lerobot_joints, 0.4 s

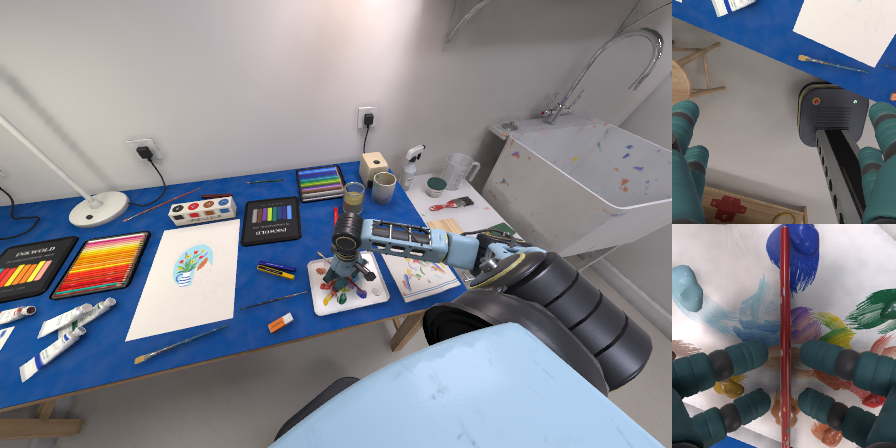R joints 13 53 -37 118 49 -90 -58, 368 -249 -2, 0 0 -100, -21 98 0, 17, tips 19 -16 109, 19 17 109, -19 17 109, -19 -17 109. L joints 119 57 -90 87 105 -115 123, 465 328 404, 0 0 -100, 0 -100 0, 112, tips 19 66 131, 19 -66 131, -19 -66 131, -19 66 131. Torso joints 656. Base. Head -34 49. Camera 117 -44 613, 54 -37 -75, -56 -83 0
{"right_j1.pos": 12.8, "right_j2.pos": 53.1, "right_j3.pos": -37.4, "right_j4.pos": 117.7, "right_j5.pos": 48.6, "right_j6.pos": -90.3, "right_j7.pos": -58.0, "right_grip.pos": 15, "right_thumb_x.pos": 18.5, "right_thumb_y.pos": -16.5, "right_thumb_z.pos": 108.9, "right_index_x.pos": 18.6, "right_index_y.pos": 16.6, "right_index_z.pos": 108.6, "right_middle_x.pos": -18.6, "right_middle_y.pos": 16.7, "right_middle_z.pos": 109.1, "right_ring_x.pos": -18.6, "right_ring_y.pos": -16.6, "right_ring_z.pos": 108.7, "left_j1.pos": 119.5, "left_j2.pos": 57.3, "left_j3.pos": -90.1, "left_j4.pos": 86.5, "left_j5.pos": 105.5, "left_j6.pos": -115.3, "left_j7.pos": 122.7, "left_grip.pos": 100, "left_thumb_x.pos": 18.6, "left_thumb_y.pos": 66.1, "left_thumb_z.pos": 131.1, "left_index_x.pos": 18.6, "left_index_y.pos": -66.1, "left_index_z.pos": 131.0, "left_middle_x.pos": -18.6, "left_middle_y.pos": -66.1, "left_middle_z.pos": 131.0, "left_ring_x.pos": -18.6, "left_ring_y.pos": 66.1, "left_ring_z.pos": 131.1, "t1.pos": 656.1, "forward.pos": 0.0, "left.pos": 0.0, "turn_left.pos": 0.0, "pan.pos": -34.3, "tilt.pos": 48.8}

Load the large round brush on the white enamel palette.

{"right_j1.pos": 12.6, "right_j2.pos": 53.1, "right_j3.pos": -37.5, "right_j4.pos": 117.5, "right_j5.pos": 48.4, "right_j6.pos": -90.0, "right_j7.pos": -58.0, "right_grip.pos": 15, "right_thumb_x.pos": 18.5, "right_thumb_y.pos": -16.4, "right_thumb_z.pos": 109.0, "right_index_x.pos": 18.6, "right_index_y.pos": 16.5, "right_index_z.pos": 108.7, "right_middle_x.pos": -18.6, "right_middle_y.pos": 16.5, "right_middle_z.pos": 108.8, "right_ring_x.pos": -18.6, "right_ring_y.pos": -16.6, "right_ring_z.pos": 108.8, "left_j1.pos": 119.5, "left_j2.pos": 57.3, "left_j3.pos": -90.1, "left_j4.pos": 86.5, "left_j5.pos": 105.4, "left_j6.pos": -115.3, "left_j7.pos": 122.7, "left_grip.pos": 100, "left_thumb_x.pos": 18.6, "left_thumb_y.pos": 66.1, "left_thumb_z.pos": 131.1, "left_index_x.pos": 18.6, "left_index_y.pos": -66.1, "left_index_z.pos": 131.0, "left_middle_x.pos": -18.6, "left_middle_y.pos": -66.1, "left_middle_z.pos": 131.0, "left_ring_x.pos": -18.6, "left_ring_y.pos": 66.1, "left_ring_z.pos": 131.1, "t1.pos": 656.1, "forward.pos": 0.0, "left.pos": 0.0, "turn_left.pos": 0.0, "pan.pos": -34.3, "tilt.pos": 48.8}
